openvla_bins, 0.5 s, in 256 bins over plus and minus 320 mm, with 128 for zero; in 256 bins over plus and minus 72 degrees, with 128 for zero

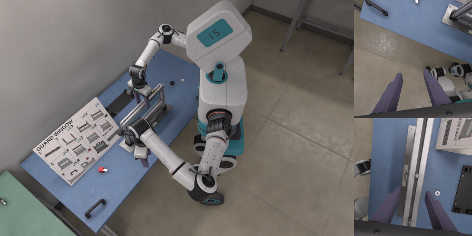R -195 -79 1438, 1 57 82, -81 -47 34, 57. L -134 182 1111, 1 57 82, 9 -82 57, 48. Base. Camera 2116, -1 -57 -82

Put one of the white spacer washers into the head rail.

133 106 120 128 137 141 113 128 128 128 128 128 128 97 128 128 128
